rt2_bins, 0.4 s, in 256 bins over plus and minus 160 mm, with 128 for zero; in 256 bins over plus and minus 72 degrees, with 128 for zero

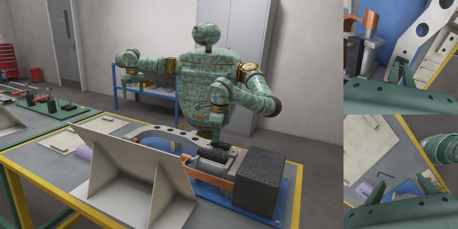R 418 -301 207, 0 0 -100, -87 50 0, 84. L 551 213 131, 0 0 -100, -100 -9 0, 12. Base. Camera 1356 419 545, -83 -43 -36, -46 89 2

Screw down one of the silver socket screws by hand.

0 128 128 128 128 128 128 61 128 128 128 128 128 128 193 128 128 128
